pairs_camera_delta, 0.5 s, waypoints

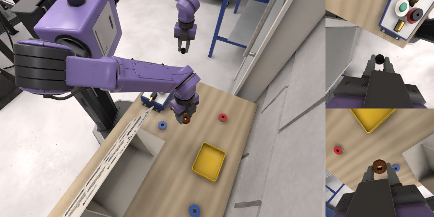R 86 32 681, 11 54 83, -81 53 -24, 39. L 104 -300 860, 2 52 86, -97 -19 14, 26. Base. Camera 1549, -2 -52 -85

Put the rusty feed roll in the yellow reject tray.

R: position x=+87 y=+122 z=-56 rotation rx=+0.1 ry=+12.8 rz=+12.3 grip=-39 | L: position x=+0 y=+0 z=+0 grip=-26 | base forward=+0 left=+0 turn_left=+0.0
